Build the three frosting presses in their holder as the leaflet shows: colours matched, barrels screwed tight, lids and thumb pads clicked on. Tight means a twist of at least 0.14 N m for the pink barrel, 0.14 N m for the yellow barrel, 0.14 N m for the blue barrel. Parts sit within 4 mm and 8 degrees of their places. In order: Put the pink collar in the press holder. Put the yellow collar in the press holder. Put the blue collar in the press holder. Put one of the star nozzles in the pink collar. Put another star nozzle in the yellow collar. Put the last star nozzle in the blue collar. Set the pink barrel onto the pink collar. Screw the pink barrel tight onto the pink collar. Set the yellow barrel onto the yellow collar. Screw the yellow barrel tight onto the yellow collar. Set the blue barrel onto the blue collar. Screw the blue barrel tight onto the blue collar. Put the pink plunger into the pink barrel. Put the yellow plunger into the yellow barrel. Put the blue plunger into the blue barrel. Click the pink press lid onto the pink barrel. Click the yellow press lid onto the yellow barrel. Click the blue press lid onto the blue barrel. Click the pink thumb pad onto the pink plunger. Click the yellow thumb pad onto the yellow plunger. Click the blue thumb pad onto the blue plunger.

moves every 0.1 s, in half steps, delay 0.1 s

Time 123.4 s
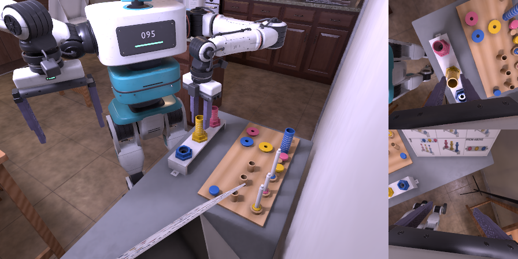C539 R422600367500600500411500454128e354528399 L504633418500600500570500429044e566568461

L500500500501406502500
L500502500498404501500
L500502500500402500500e501490502
L498500501500402500500
L500498500500402500500
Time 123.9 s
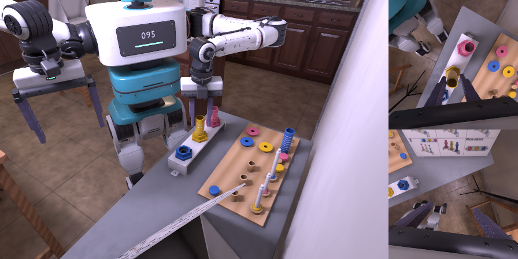C539 R422600367500600500411500454128e354528399 L505633418500600500599500514044e566567461

L500500500500402500500
L500500500501402502500
L500500500501402502500e501496502
L500500500500402500500
L500500500500410500500
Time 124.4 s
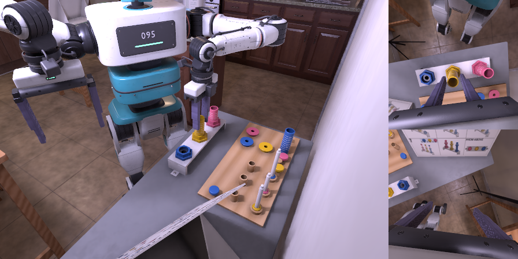C539 R422600367500600500411500454128e354528399 L505633418500600500548500588044e566566461

L498500501500444500500
L500500500
hold
L500500500500500500460
L500500500500500500460
L500500500500500500460
